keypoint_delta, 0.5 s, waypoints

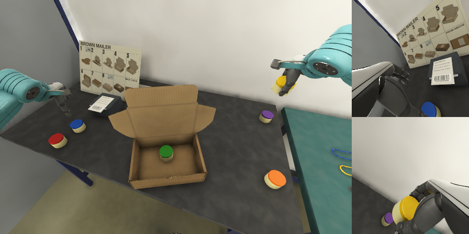R 359 265 402, 11 97 23, 48 -26 84, 48, tips 15 13 124, 21 77 125, 4 76 125. L -443 386 443, -4 99 15, 39 16 -91, 86, tips 15 3 124, 21 -97 126, 4 -97 126. Base. Head 4 46. Camera 1374, 0 72 69, 100 0 0

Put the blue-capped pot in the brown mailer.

R453412480517494536484491516t501517498i499489498m500495499 L456545521508490481503513471t500500500i500500500m500500500 B500500500 E500500
